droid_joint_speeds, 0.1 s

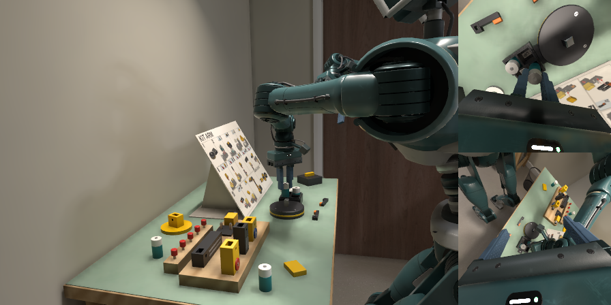R joints 96 76 -80 120 -42 77 -116, 327 -186 1077, -16 70 -70, 38 70 61, 110. L joints 87 -12 -108 60 96 -74 45, 457 -124 830, 1 0 -100, 45 89 0, 25. Torso joints 366. Base. Camera -75 899 1164, 59 -79 -18, -81 -59 -5

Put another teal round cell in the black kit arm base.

[0.00, 0.00, 0.00, 0.00, 0.00, 0.00, 0.00, 0.00, -0.08, -0.02, -0.03, -0.06, -0.04, 0.04, -0.02, 1.00, 0.000, 0.000, 0.000, 0.00]
